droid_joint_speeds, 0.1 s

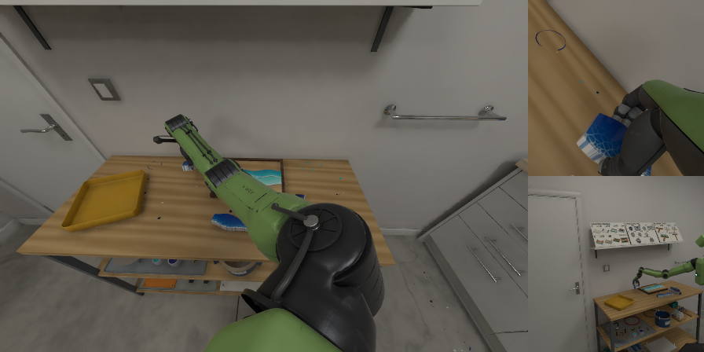R joints 59 20 42 -80 26, 689 -393 941, -15 15 -98, 74 -64 -21, 48, tips 15 15 124, 23 78 125, 6 77 125, -10 43 56. Torso joints 713. Base. Head -57 46. Camera 94 -69 1469, 38 -59 -72, -84 -54 0

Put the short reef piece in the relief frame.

[0.00, -0.01, 0.00, 0.00, 0.00, 0.65, 0.000, 0.000, 0.000, 0.000, 0.000, 0.000, 0.000, 0.000, 0.000, 0.000, 0.000, 0.000, 0.000, 0.000, 0.000, -0.46, 0.00, 0.00]
